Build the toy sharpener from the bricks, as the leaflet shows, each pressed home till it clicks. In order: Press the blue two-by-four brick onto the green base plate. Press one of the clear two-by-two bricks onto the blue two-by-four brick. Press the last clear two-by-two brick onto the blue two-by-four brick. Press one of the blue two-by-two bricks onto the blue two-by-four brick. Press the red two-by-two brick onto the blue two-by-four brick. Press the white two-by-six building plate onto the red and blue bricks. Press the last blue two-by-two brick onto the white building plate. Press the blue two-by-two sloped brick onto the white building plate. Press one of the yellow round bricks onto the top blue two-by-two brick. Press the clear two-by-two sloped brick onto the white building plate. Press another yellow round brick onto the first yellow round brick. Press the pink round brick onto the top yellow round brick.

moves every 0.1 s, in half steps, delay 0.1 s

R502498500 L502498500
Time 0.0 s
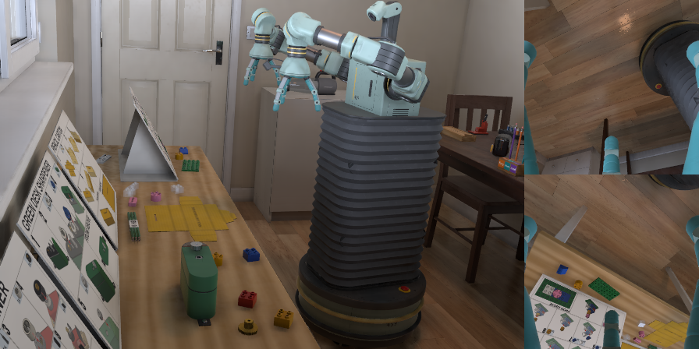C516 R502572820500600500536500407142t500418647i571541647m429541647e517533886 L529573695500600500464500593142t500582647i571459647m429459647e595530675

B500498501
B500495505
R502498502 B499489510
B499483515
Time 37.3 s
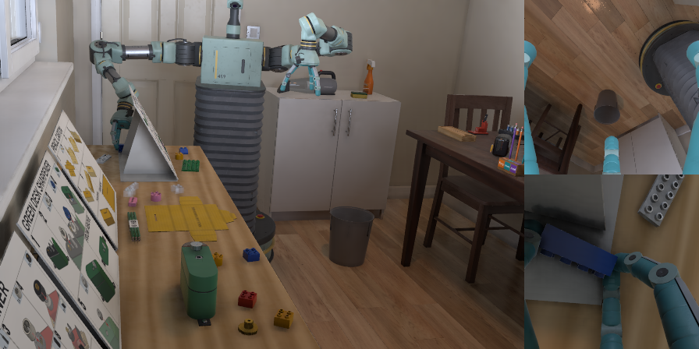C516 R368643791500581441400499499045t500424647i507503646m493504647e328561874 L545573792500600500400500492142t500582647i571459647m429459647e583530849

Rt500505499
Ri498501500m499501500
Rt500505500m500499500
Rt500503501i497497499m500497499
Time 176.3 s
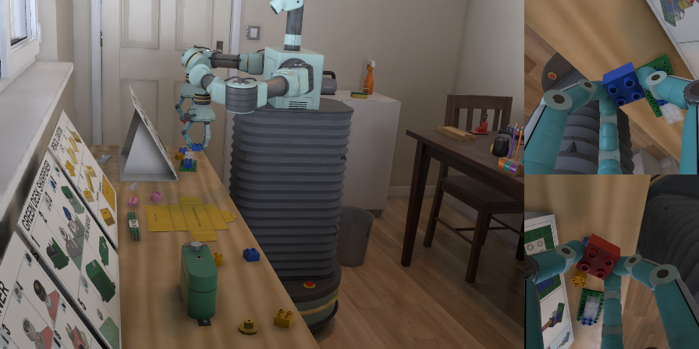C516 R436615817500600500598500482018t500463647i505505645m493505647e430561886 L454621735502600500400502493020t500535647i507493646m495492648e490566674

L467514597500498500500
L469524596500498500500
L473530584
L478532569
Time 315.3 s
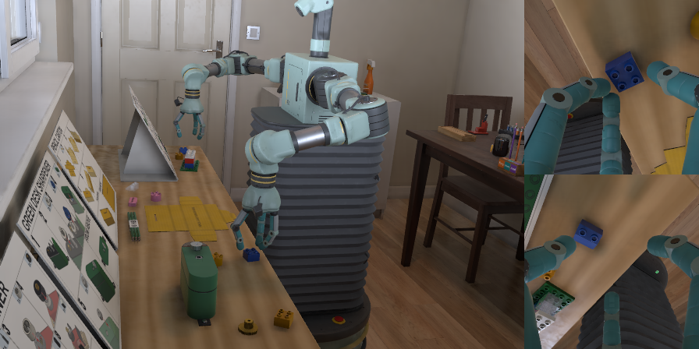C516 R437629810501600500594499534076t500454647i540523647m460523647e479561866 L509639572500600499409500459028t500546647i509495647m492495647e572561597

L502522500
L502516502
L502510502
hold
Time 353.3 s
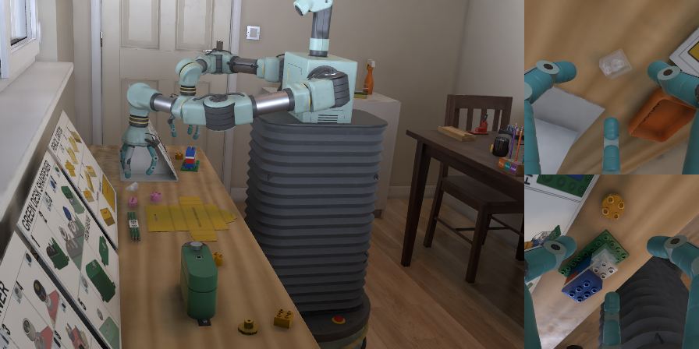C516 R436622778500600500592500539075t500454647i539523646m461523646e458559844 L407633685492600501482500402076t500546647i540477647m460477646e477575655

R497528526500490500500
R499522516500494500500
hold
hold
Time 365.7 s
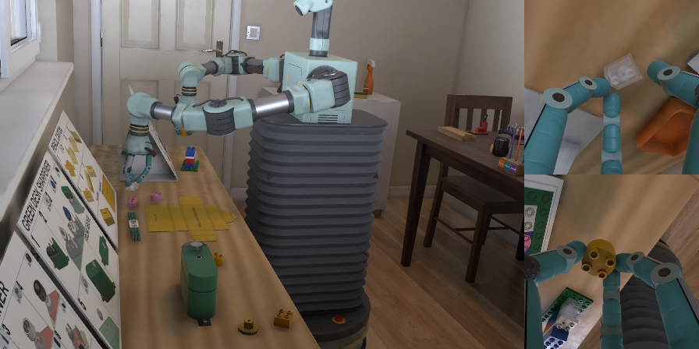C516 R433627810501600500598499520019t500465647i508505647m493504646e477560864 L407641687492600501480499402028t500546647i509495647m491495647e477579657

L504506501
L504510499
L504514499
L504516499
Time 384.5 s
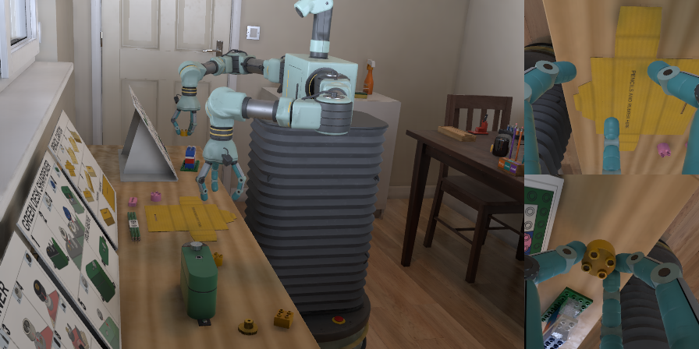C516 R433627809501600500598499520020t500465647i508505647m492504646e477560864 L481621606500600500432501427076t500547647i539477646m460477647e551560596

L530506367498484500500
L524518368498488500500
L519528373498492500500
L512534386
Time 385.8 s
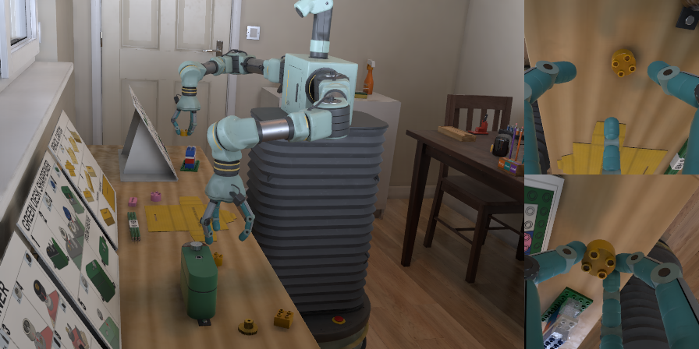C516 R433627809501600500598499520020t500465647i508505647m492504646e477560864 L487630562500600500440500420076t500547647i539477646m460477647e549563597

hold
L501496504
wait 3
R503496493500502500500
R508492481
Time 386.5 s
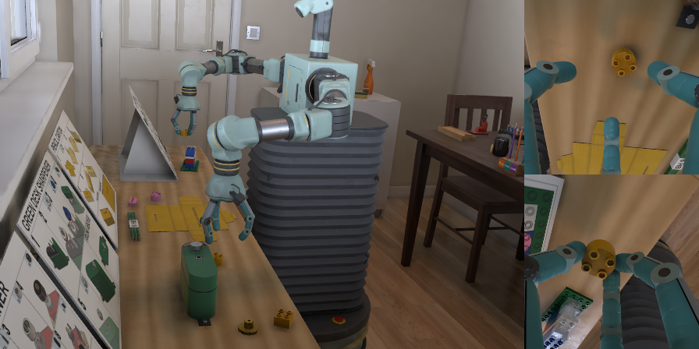C516 R433627809501600500598499520020t500465647i508505647m492504646e477560864 L487630563500600499440500420076t500547647i539477646m460477647e549563597

R513488466502504500500
R515484452502506502500
R519480436502508502500
R519476426502508502500
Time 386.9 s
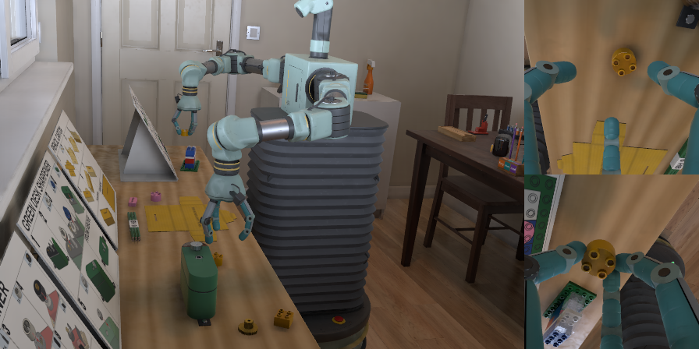C516 R435626805500600501598499518020t500465647i508505647m492504646e474560862 L487630563500600499440500420076t500547647i539477646m460477647e549563597

R521476423502508500500
R522478421502510500500
R524484419
R524488417500508502500
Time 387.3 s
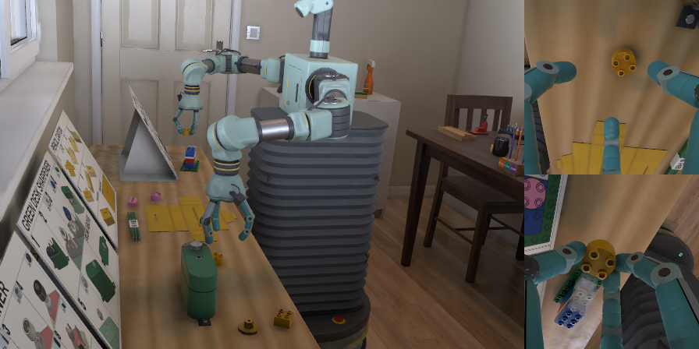C516 R438622792500600502599500513020t500465647i508505647m492504646e467559855 L487630563500600499440500420076t500547647i539477646m460477647e549563597

R525494415500506502500
R523500415500506502500
R523502413500506500500
R525504415500506500500
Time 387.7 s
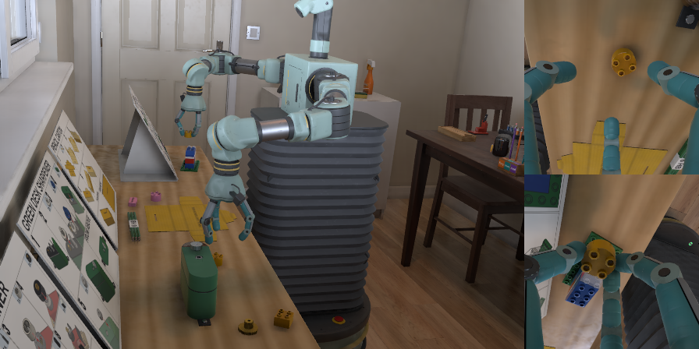C516 R442621777498600503600501509019t500465647i508505647m492504646e459560845 L487630563500600499440500420076t500547647i539477646m460477647e549563597

R521504423500506500500
R519504434
R514504450500504500500
R511504463
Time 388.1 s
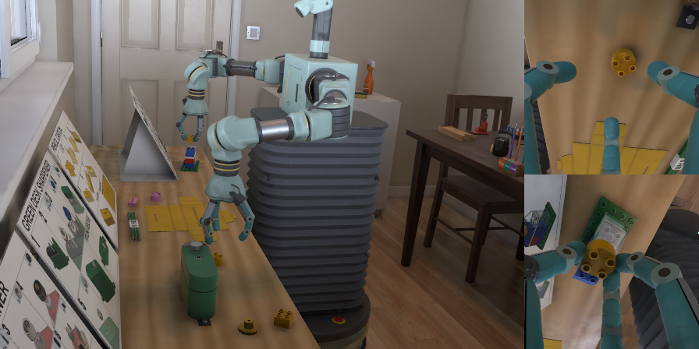C516 R445622764499600503600501506019t500465647i508505647m492504646e451562832 L487630562500600499440500420076t500547647i539477646m460477647e549563597

R506502479
R504500491
hold
hold
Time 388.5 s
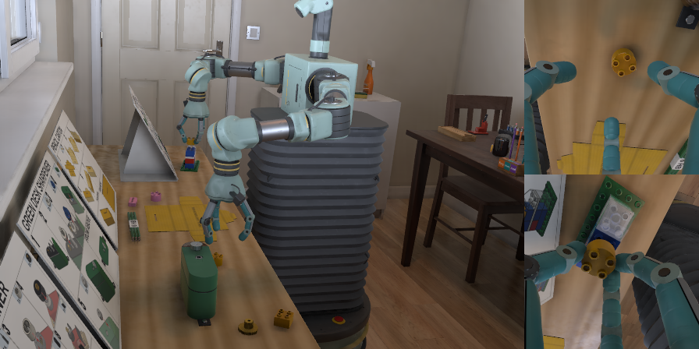C516 R447623759499600503600501504019t500465647i508505647m492504646e449563827 L487630562500600499440500420076t500547647i539477646m460477647e549563596

hold
hold
hold
R501498504
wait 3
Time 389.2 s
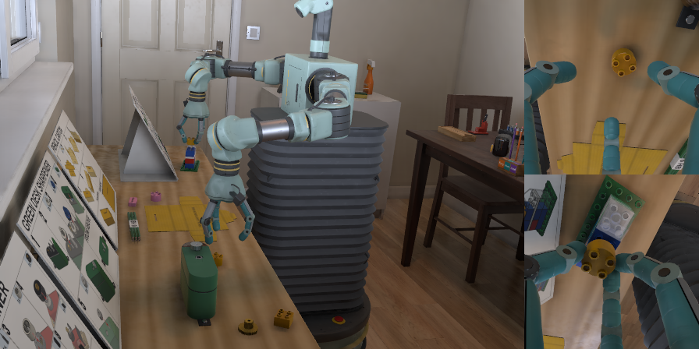C516 R447623759499600503600501504019t500465647i508505647m492504646e449563827 L487630562500600499440500420076t500547647i539477646m460477647e549563596

R502500502
R500502502502500502500
R502504502
R502506502
R504508503
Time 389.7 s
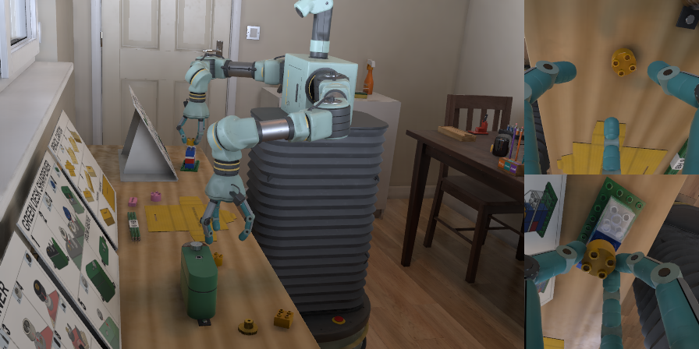C516 R446623759498600504600502504019t500465647i508505647m492504646e449563827 L487630562500600499440500420076t500547647i539477646m460477647e549563597

R504510503
R504508501
R504506503498502502500
hold
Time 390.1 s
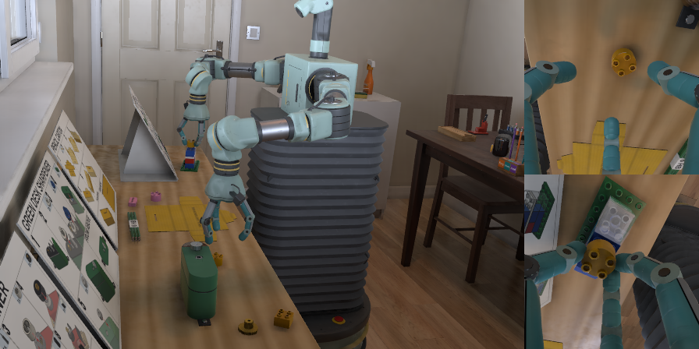C516 R447625759498600504600502504019t500465647i508505647m492504646e449564827 L487630562500600499440500420076t500547647i539477646m460477647e549563597

R502500502
R502500502500500500500
hold
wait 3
R500496500
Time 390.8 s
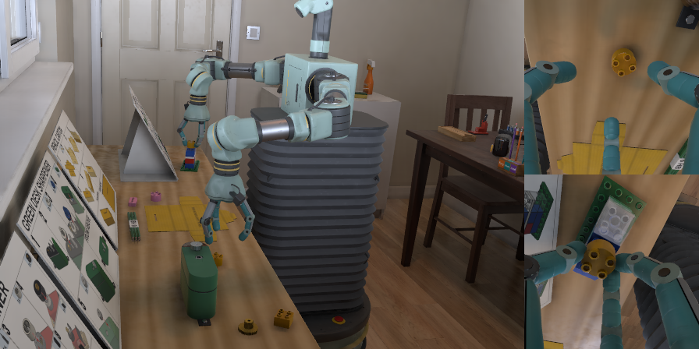C516 R447626759497600503600502504019t500465647i508505647m492504646e449565828 L487630562500600499440500420076t500547647i539477646m460477647e549563597

R500498502
hold
R502500502
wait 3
R502502500t500528489i484482485m514485489
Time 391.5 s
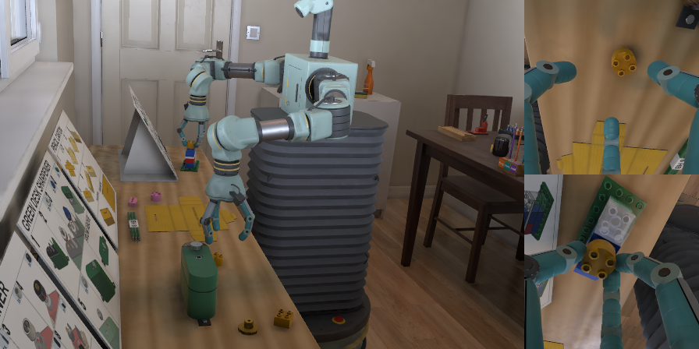C516 R447626759497600503600502504019t500465647i508505647m492504646e449565827 L487630562500600499440500420076t500547647i539477646m460477647e549563597

R502504500t500530487i481481482m516484486
R502508500t500528489
R502508502m516484486
R502512502
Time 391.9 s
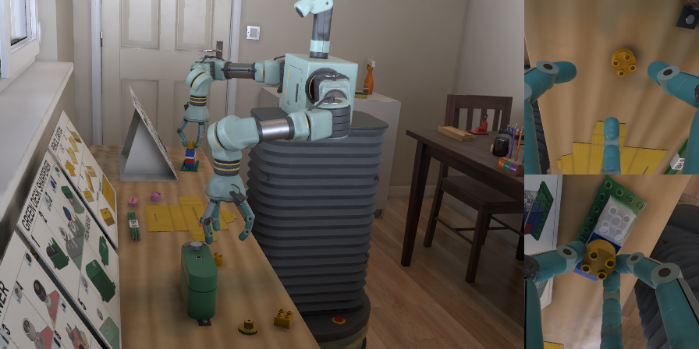C516 R447626759497600503600503504018t500465647i507505646m493504645e449565827 L487630562500600499440500420076t500547647i539477646m460477647e549563597

R502514502i482480484
R502516502
R502516502
hold
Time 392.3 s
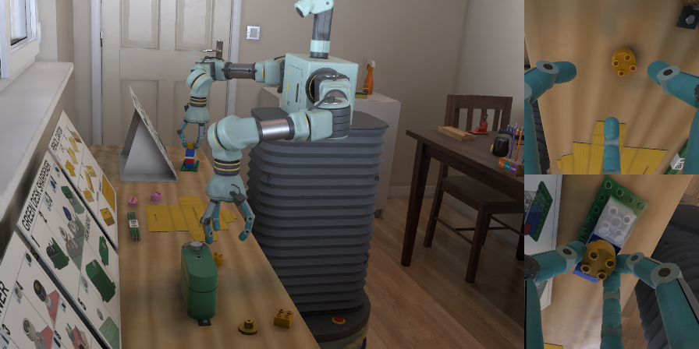C516 R447627759497600503600503504018t500465647i507505646m493504645e449566827 L487630562500600499440500420076t500547647i539477646m460477647e549563597

hold
Ri483480484m515484488
hold
Rt500526491i476485481m523487482
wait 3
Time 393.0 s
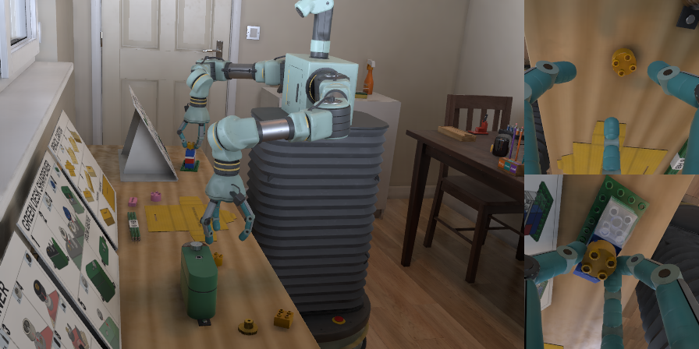C516 R447628759496600503600504504017t500466646i506506645m494505645e449566827 L487630562500600499440500420076t500547647i539477646m460477647e549563597

R504508503
R504502503
R502500502
R502498502i479483482m521485483
R502496500
R504494501
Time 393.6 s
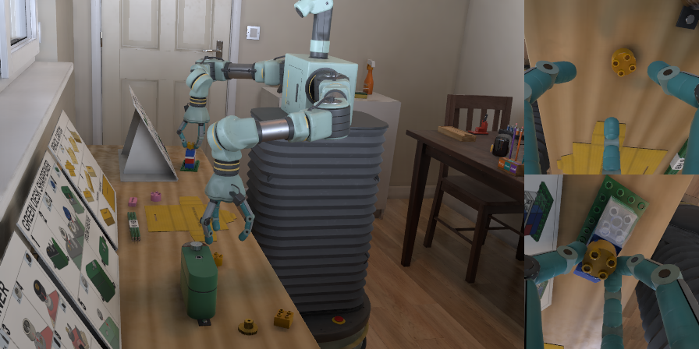C516 R447627759497600503600503503017t500466646i506507645m494505645e449566827 L487630562500600499440500420076t500547647i539477646m460477647e549563597

hold
Rt500523492i481483484m518486485
R502496502t500519494i486486488m514488489
hold
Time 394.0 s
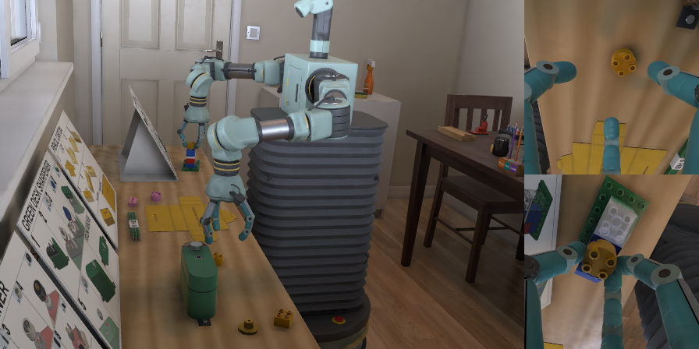C516 R447627759497600503600503504018t500465647i506506646m494505645e449565827 L487630562500600499440500420076t500547647i539477646m460477647e549563596

hold
R502500502i485486488
R502502502
hold
hold
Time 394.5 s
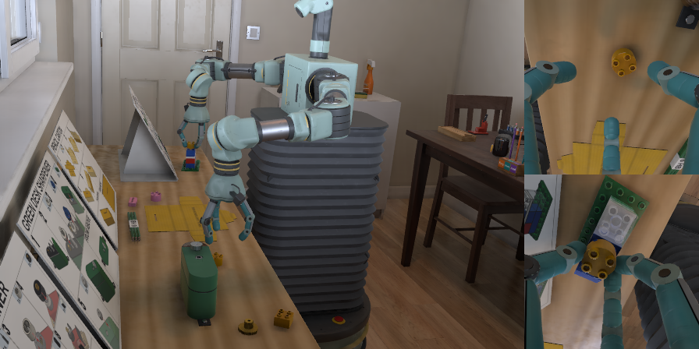C516 R447627759497600503600503504018t500465647i506506646m494505645e449565827 L487630562500600499440500420076t500547647i539477646m460477647e549563596

Rt500510497i492492494m507494495
Rt500499500i499500500m501500500
Rt500499500i501501500m499501500
Rt500498500i502501500m498501500
Rt500497500i503501500m497501500
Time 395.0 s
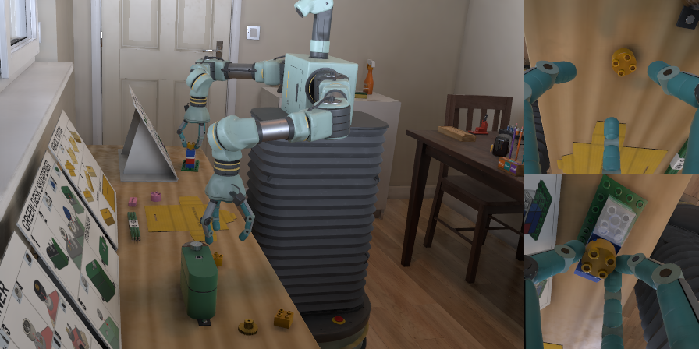C516 R447627759497600503600503504021t500463647i507507646m493506646e449566827 L487630562500600499440500420076t500547647i539477646m460477647e549563597

Rt500493500i512505500m488506500
Rt500485500i526513500m474514501
Rt500483500i528514500m471515501
Rt500490500m479511501
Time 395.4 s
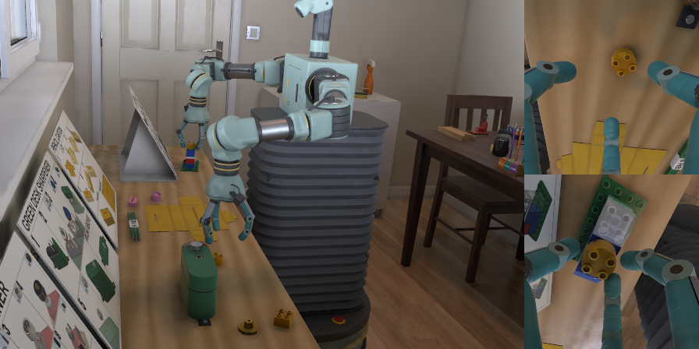C516 R447627759497600503600502504044t500455647i519513646m482512646e449566827 L487630562500600499440500420076t500547647i539477646m460477647e549563597

Rt500499500m489506500
Rt500504500i504502500
Rt500506500
Rt500506499
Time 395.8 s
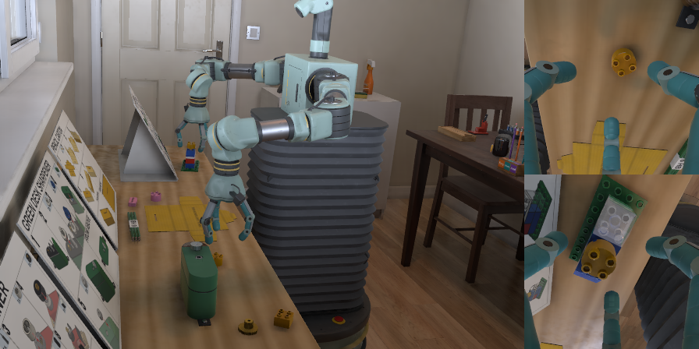C516 R447627759497600503600502504079t500447647i539523646m461523647e449566827 L487630562500600499440500420076t500547647i539477646m460477647e549563597

Rt500505499
Rt500503500
hold
hold
hold
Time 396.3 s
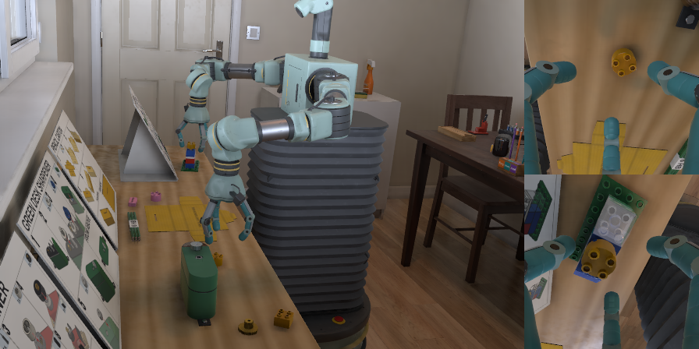C516 R447627759497600503600502504075t500454647i539523646m460523647e449566827 L487630562500600499440500420076t500547647i539477646m460477647e549563597

R502486502
R499474504
R499454504
R498444508
R497444528
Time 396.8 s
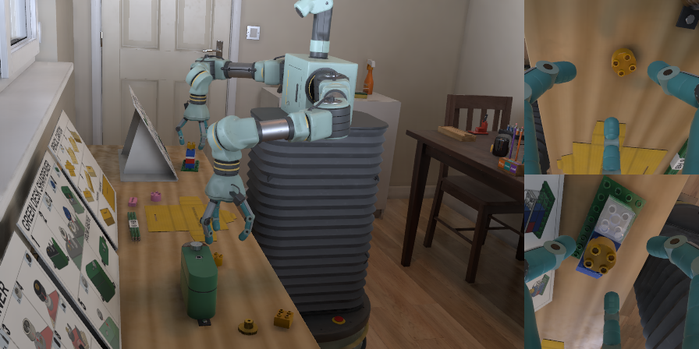C516 R447624759497600503600502504075t500454647i539523646m460523647e449564827 L487630562500600499440500420076t500547647i539477646m460477647e549563597

R494452552
R491468578
R490480592
R489486600
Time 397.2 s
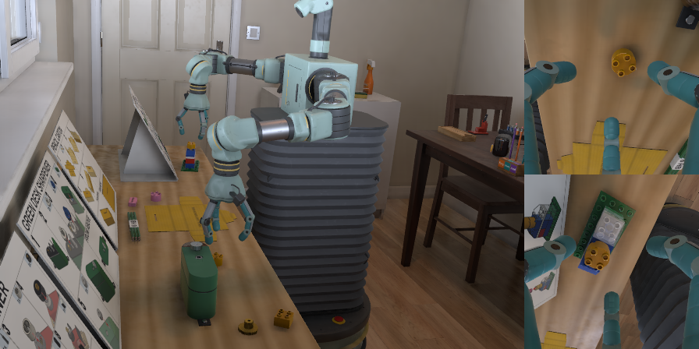C516 R445616765497600503600503504075t500454647i539523646m460523647e452558834 L487630562500600500440500420076t500547647i539477646m460477647e549563596

R489486600
R488484602
R488484604
R487488606
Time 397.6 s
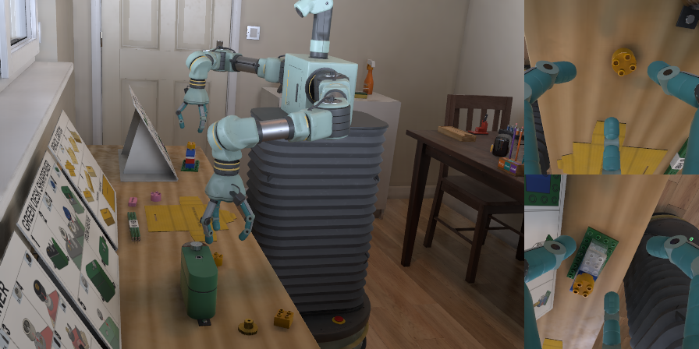C516 R443614782497600503600503504075t500454647i539523646m460523647e461556849 L487630563500600499440500420076t500547647i539477646m460477647e549563597

R487490608
R487492608
R486492605
R487492595500500500500
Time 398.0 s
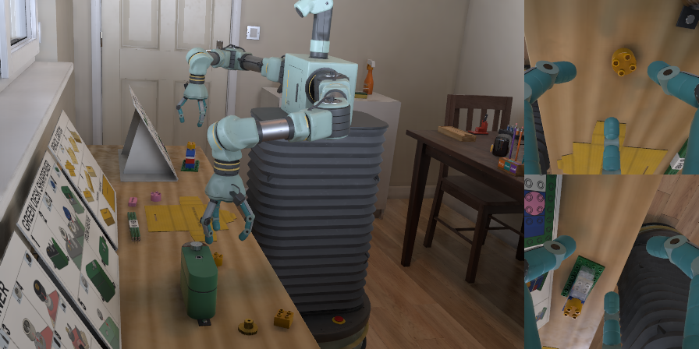C516 R441612799497600503600502504075t500454647i539523646m460523647e473555861 L487630563500600499440500420076t500547647i539477646m460477647e549563597

R492490584
R497490567
R500492551
R500494531
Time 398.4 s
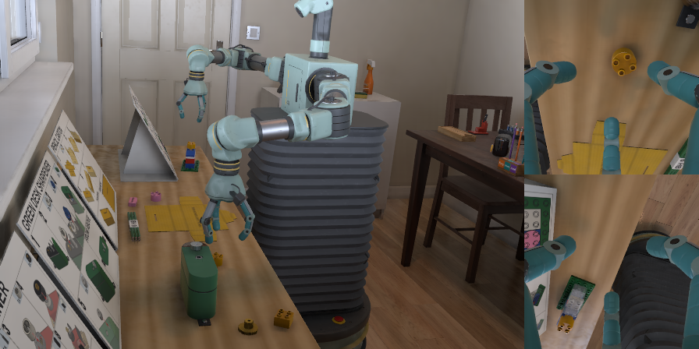C516 R439611814498600503600502504075t500454647i539523646m460523647e483555868 L487630563500600499440500420076t500547647i539477646m460477647e549563597

hold
hold
hold
hold
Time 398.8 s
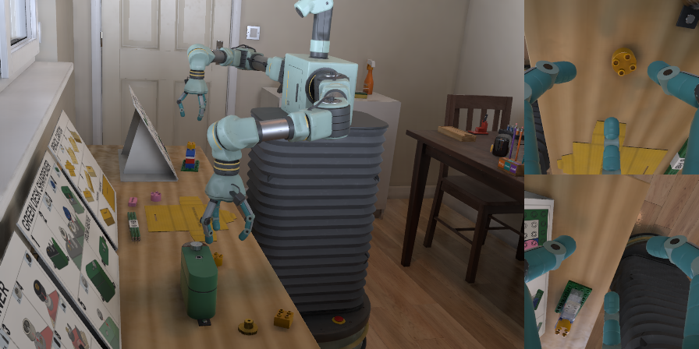C516 R438610818498600503600502504075t500454647i539523646m460523647e485555870 L487630563500600499440500420076t500547647i539477646m460477647e549563597

Li492505501m508505501
Li495503503m505503503
Li495503503m505503503
Li495503502m506503502
Li494503502m506503502
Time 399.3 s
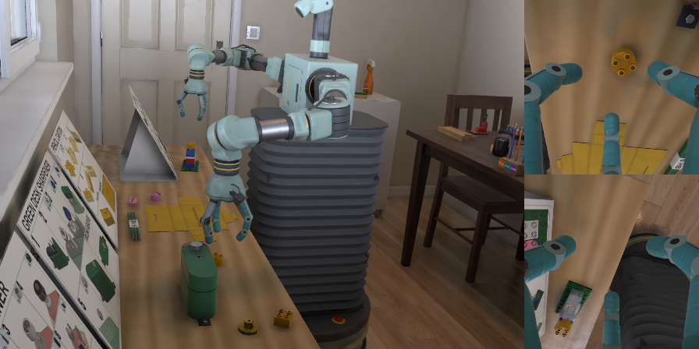C516 R438610818498600503600502504075t500454647i539523646m460523647e485555870 L487630563500600499440500420069t500547647i535480649m465480649e549563597

Li493504501m507504501
Li492505500m508505500
Li491505499m510506499
Li491505499m510506499
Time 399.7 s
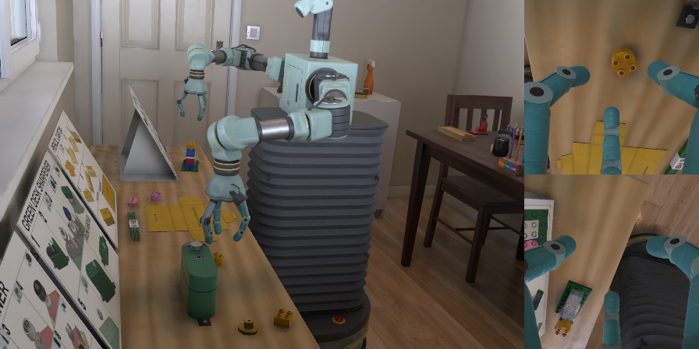C516 R438610818498600503600502504075t500454647i539523646m460523647e485555870 L487630563500600499440500420057t500547647i527484650m473484651e549563597

Li491505499m510506498
Li491505498m510506498
Li491506498m509505497
Li492505498
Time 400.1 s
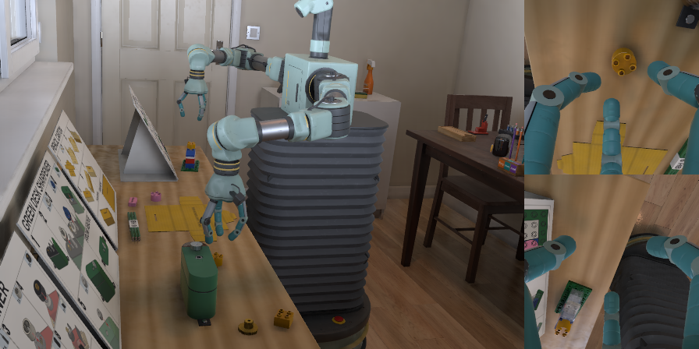C516 R438610818498600503600502504075t500454647i539523646m460523647e485555870 L487630563500600499440500420039t500547647i516490649m485491649e549563597

hold
L502500502
L500506502
L500512500500502500500
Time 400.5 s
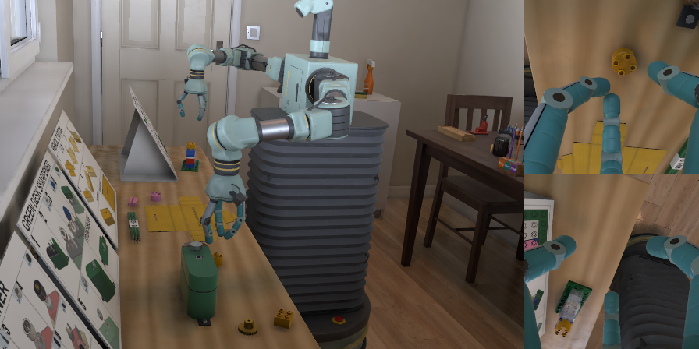C516 R438610818498600503600502504075t500454647i539523646m460523647e485555870 L487630563500600499440500420029t500546647i509495647m491495647e549563597

L500518500
L500524500500504500500
L500530502
L500534502500504500500
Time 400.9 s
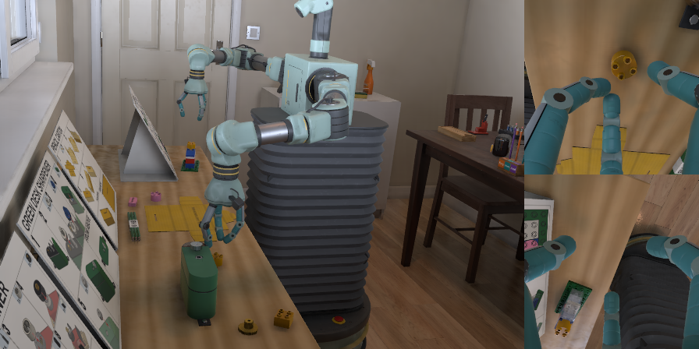C516 R438610818498600503600502504075t500454647i539523646m460523647e485555870 L487633562500600499439500421029t500546647i509495647m491495647e548564597

L500532502
L502526502
L502520502
L502514502
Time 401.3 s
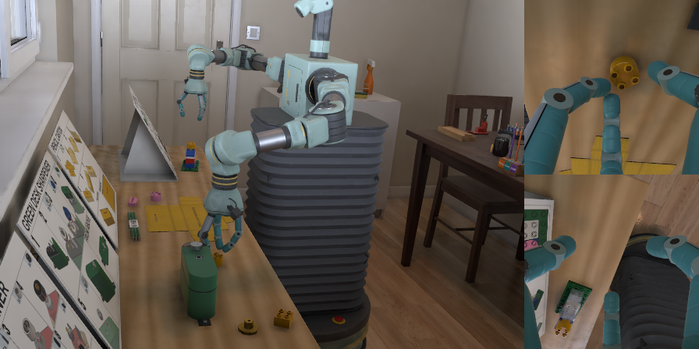C516 R438610818498600503600502504075t500454647i539523646m460523647e485555870 L487639563501600500438500422029t500546647i509495647m491495647e547566597

hold
hold
hold
hold
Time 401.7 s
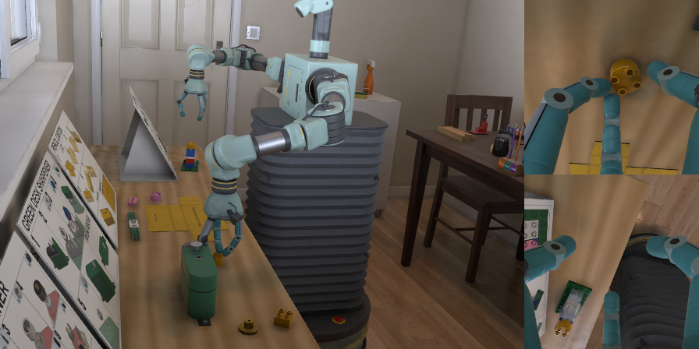C516 R438610818498600503600502504075t500454647i539523646m460523647e485555870 L487641563501600500438500422029t500546647i509495647m491495647e547567597

L502500502
L502502502
L502508500
L502512500
L502514500
L502510500
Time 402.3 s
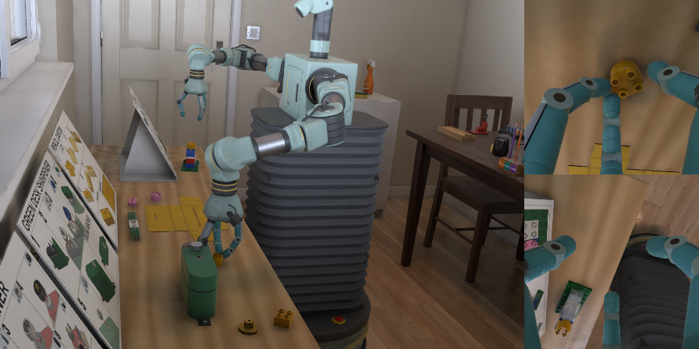C516 R438610818498600503600502504075t500454647i539523646m460523647e485555870 L487642563501600499438500422029t500546647i509495647m491495647e546568597

L502506500
hold
L500498500
hold
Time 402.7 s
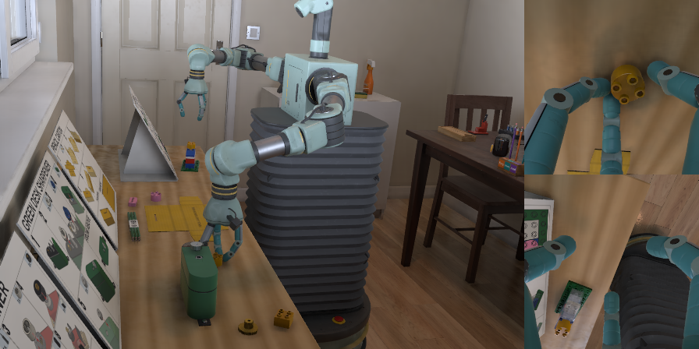C516 R438610818498600503600502504075t500454647i539523646m460523647e485555870 L487644562501600500438500422029t500546647i509495647m491495647e546569597

hold
hold
Lt500488500
hold
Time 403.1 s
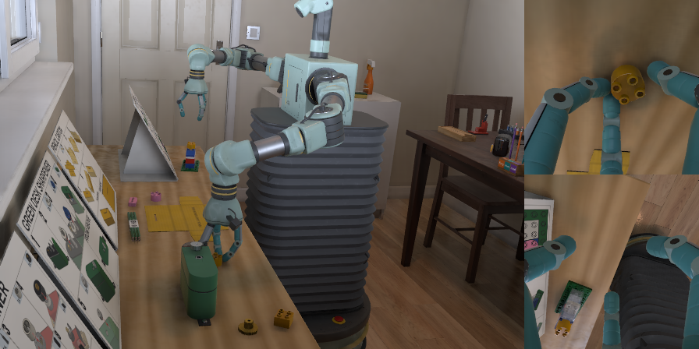C516 R438610818498600503600502504075t500454647i539523646m460523647e485555870 L487644562501600500438500422028t500546647i509495647m491495647e546569597

hold
Lt500493499i500500499m501501500
Lt500490499i500502499
Lt500488498i500503498m502503500
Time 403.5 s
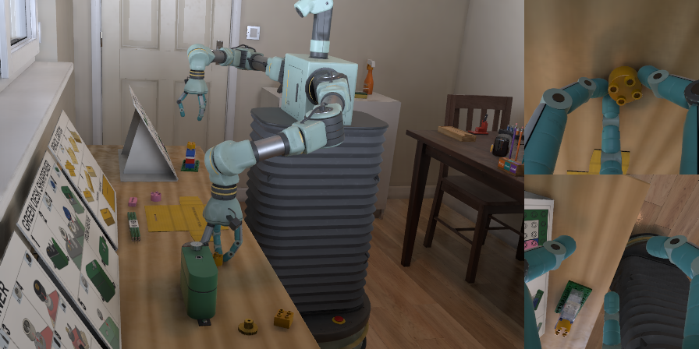C516 R438610818498600503600502504075t500454647i539523646m460523647e485555870 L487644562501600499438500422023t500536647i509493647m491494647e546569597

Lt500488497i499505498m502505499
Lt500488496i498507497m502507498
Lt500488495i497509497m502509497
hold
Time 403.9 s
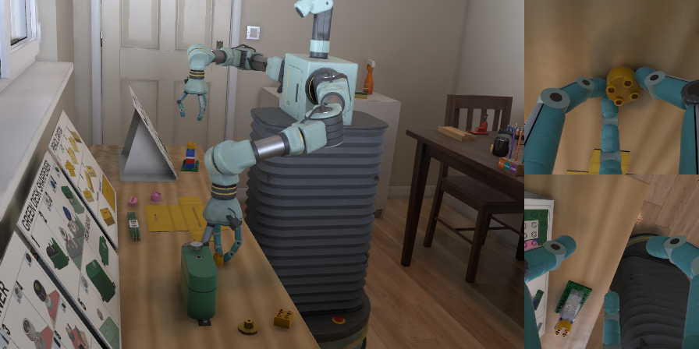C516 R438610818498600503600502504075t500454647i539523646m460523647e485555870 L487644562500600499438500422022t500534647i510493647m492493648e546569597

hold
hold
Lt500498500i497502499m503503498
Lt500493498i491506495m510507494
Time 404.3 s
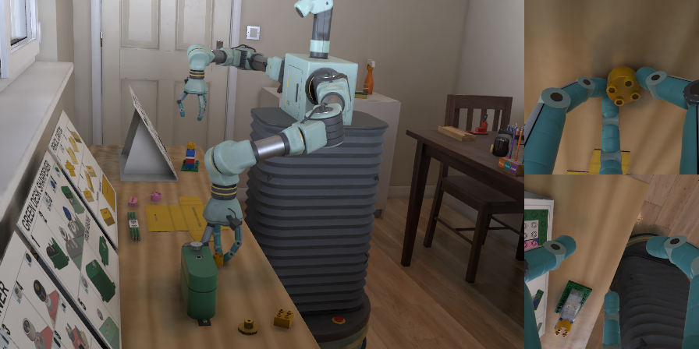C516 R438610818498600503600502504075t500454647i539523646m460523647e485555870 L487644562501600500438500422022t500534646i510494647m492494647e546569597

Lt500487496i486509490m515510490
Lt500484495i484510489m516511489
Li486510490m514511490
Li488510492m512511491
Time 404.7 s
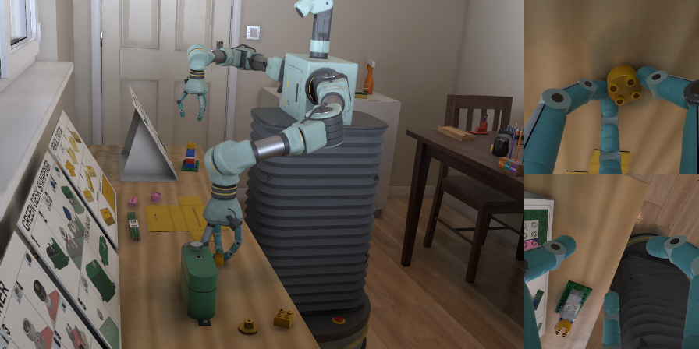C516 R438610818498600503600502504075t500454647i539523646m460523647e485555870 L487644562501600499438500422019t500535647i507494645m495494646e546569597

hold
L502494502
L502492502
L502488502
L502486500i489511492m511512491
L502488500
